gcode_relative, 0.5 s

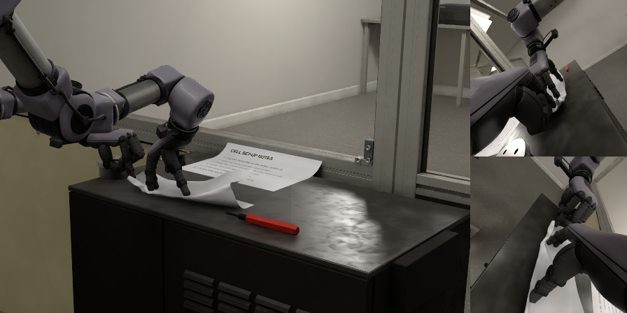R 589 -89 20, 7 -12 -99, 13 98 -11, 96, tips 15 -12 123, 25 99 126, 5 106 125, -11 40 66, -27 38 60. L 586 17 32, 12 -56 -82, -17 80 -58, 0, tips 21 -44 80, 20 -46 124, 5 -43 74, -11 -40 66, -27 -38 60. Base. Camera -598 -1224 515, 76 60 -25, 63 -78 1

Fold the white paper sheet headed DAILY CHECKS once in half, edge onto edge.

T1 M100 (index) 0.5 -3.3 0.9
T2 G91 G1 X-18.5 Y4.8 Z-18.4
